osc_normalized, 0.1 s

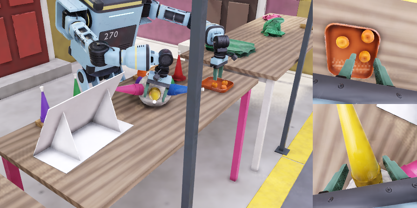R 552 -130 92, -15 -20 -97, -71 -66 25, 80. L 586 334 79, -1 1 -100, 9 -100 -1, 42. Base. Camera 1599 -1102 797, -65 61 -46, 68 73 0

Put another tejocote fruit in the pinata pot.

[0.002, 0.001, 0.024, 0.000, 0.000, 0.000, -0.46, -0.010, 0.005, -0.018, 0.000, -0.001, -0.097, 0.24, 0.000, 0.000, 0.000]
